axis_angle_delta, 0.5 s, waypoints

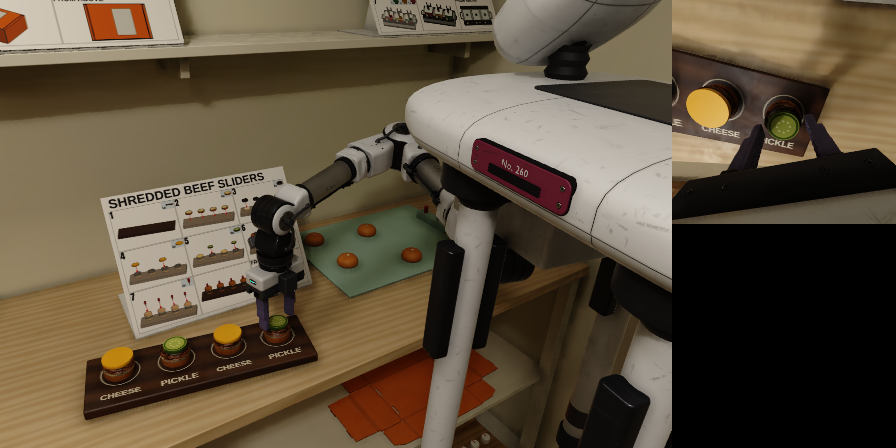R 453 333 69, 0 1 -100, 48 -88 -1, 57. Base. Camera -354 518 673, 84 -32 -43, -35 -94 2

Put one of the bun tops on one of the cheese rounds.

position: 5.1 -5.3 3.1; rotation: 0.04 -0.02 -1.00 2.0; gripper: 6.2
base: 0.0 0.0 0.0
